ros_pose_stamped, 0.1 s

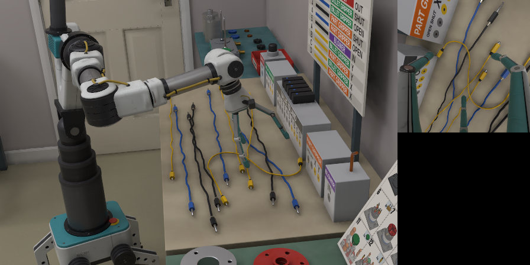R 459 -602 78, 32 -14 -94, -86 38 -35, 161, tips 0 -91 200, 74 43 201, -74 43 200. Base. Camera -250 -1906 877, 33 83 -45, 91 -40 -6
pose: {position: {x: 0.4589, y: -0.6021, z: 0.0780}, orientation: {x: -0.539, y: 0.824, z: -0.148, w: 0.096}}
gripper: {position: 0.1612}
thumb: {thumb_x: 0.0000, thumb_y: -0.0907, thumb_z: 0.2000}
index: {index_x: 0.0737, index_y: 0.0427, index_z: 0.2006}
middle: {middle_x: -0.0736, middle_y: 0.0427, middle_z: 0.2002}
base: {forward: 0.0000, left: 0.0000, turn_left: 0.000}

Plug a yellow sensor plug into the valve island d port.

gripper: {position: 0.1749}
thumb: {thumb_x: 0.0000, thumb_y: -0.0967, thumb_z: 0.1993}
index: {index_x: 0.0836, index_y: 0.0483, index_z: 0.1996}
middle: {middle_x: -0.0838, middle_y: 0.0484, middle_z: 0.1993}
base: {forward: 0.0000, left: 0.0001, turn_left: 0.000}
